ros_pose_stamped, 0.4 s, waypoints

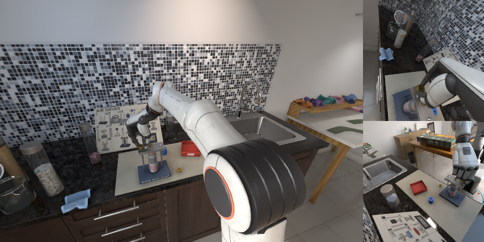R 632 189 197, 1 -1 -100, 65 76 0, 11, tips 21 44 176, 22 89 178, 9 64 89, -14 60 80, -31 59 72. Camera 31 136 618, 86 -20 -46, -23 -97 0
pose: {position: {x: 0.6318, y: 0.1889, z: 0.1966}, orientation: {x: 0.347, y: 0.938, z: -0.004, w: 0.006}}
gripper: {position: 0.0110}
thumb: {thumb_x: 0.0208, thumb_y: 0.0443, thumb_z: 0.1763}
index: {index_x: 0.0216, index_y: 0.0892, index_z: 0.1777}
middle: {middle_x: 0.0089, middle_y: 0.0639, middle_z: 0.0888}
ring: {ring_x: -0.0145, ring_y: 0.0603, ring_z: 0.0798}
little: {little_x: -0.0312, little_y: 0.0595, little_z: 0.0722}

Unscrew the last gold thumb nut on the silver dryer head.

pose: {position: {x: 0.6320, y: 0.1899, z: 0.1976}, orientation: {x: 0.198, y: 0.980, z: 0.000, w: 0.003}}
gripper: {position: 0.0000}
thumb: {thumb_x: 0.0245, thumb_y: 0.0604, thumb_z: 0.1712}
index: {index_x: 0.0237, index_y: 0.0739, index_z: 0.1732}
middle: {middle_x: 0.0087, middle_y: 0.0640, middle_z: 0.0888}
ring: {ring_x: -0.0148, ring_y: 0.0606, ring_z: 0.0798}
little: {little_x: -0.0306, little_y: 0.0594, little_z: 0.0721}
